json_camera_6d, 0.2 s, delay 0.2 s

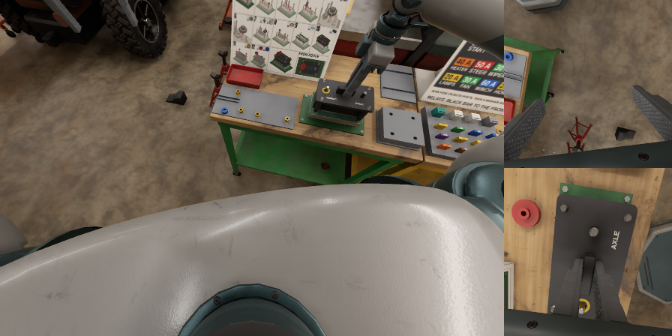R 323 -260 565, 0 36 93, -24 91 -34, 16. L -369 -364 418, 0 36 93, -98 16 -6, 128. Head -10 69. Camera 554, 0 -36 -93
{"right": {"position": [0.323, -0.260, 0.565], "rotation": [0.970, 0.226, -0.086, -0.242, 0.907, -0.345], "gripper": 0.016}, "left": {"position": [-0.369, -0.364, 0.418], "rotation": [0.175, 0.919, -0.354, -0.985, 0.163, -0.064], "gripper": 0.128}, "head": [-0.176, 1.201]}

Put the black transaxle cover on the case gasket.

{"right": {"position": [0.323, -0.260, 0.566], "rotation": [0.971, 0.225, -0.086, -0.241, 0.906, -0.347], "gripper": 0.000}, "left": {"position": [-0.369, -0.364, 0.417], "rotation": [0.175, 0.919, -0.352, -0.985, 0.164, -0.063], "gripper": 0.128}, "head": [-0.176, 1.201]}
